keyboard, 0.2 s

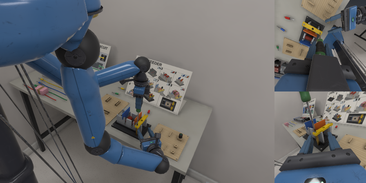R 78 766 733, -30 8 95, 95 0 30, 50. L 43 618 781, 0 100 0, -22 0 -98, 30. Base. Camera 855, 3 57 82, 100 -5 0

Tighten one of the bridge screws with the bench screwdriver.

L> a1 s1 e11 x10
